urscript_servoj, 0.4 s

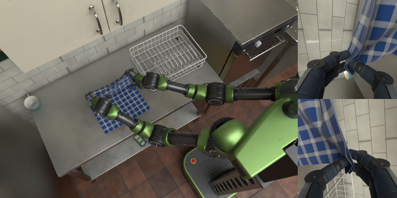R joints -49 61 42 -14 -75 39, 720 349 1098, 92 22 -33, 34 -3 94, 0, tips 0 -4 145, 12 7 148, -12 3 147. L joints 39 41 84 11 -101 -25, 705 618 1099, 90 16 -41, -41 -5 -91, 0, tips 0 8 145, 12 -4 147, -12 -4 146. Torso joints 608. Camera 12 596 2360, 36 -19 -91, -51 -86 -3
servoj([-0.8478, 1.0642, 0.7300, -0.2522, -1.3039, 0.6867]) # right
rq_move(255) # right
set_thumb([0.000, -0.004, 0.145]) # right
set_index([0.012, 0.007, 0.148]) # right
set_middle([-0.012, 0.003, 0.147]) # right
servoj([0.6758, 0.7173, 1.4654, 0.1967, -1.7654, -0.4345]) # left
rq_move(255) # left
set_thumb([0.000, 0.008, 0.145]) # left
set_index([0.012, -0.004, 0.147]) # left
set_middle([-0.012, -0.004, 0.146]) # left
set_torso([0.608])

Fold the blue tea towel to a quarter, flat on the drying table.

servoj([-0.8575, 1.0556, 0.6925, -0.2801, -1.2603, 0.7292]) # right
set_thumb([0.000, 0.018, 0.133]) # right
set_index([0.012, -0.012, 0.139]) # right
set_middle([-0.012, -0.014, 0.138]) # right
servoj([0.6796, 0.7013, 1.4516, 0.1993, -1.7596, -0.4323]) # left
set_thumb([0.000, -0.013, 0.134]) # left
set_index([0.012, 0.014, 0.138]) # left
set_middle([-0.012, 0.012, 0.139]) # left
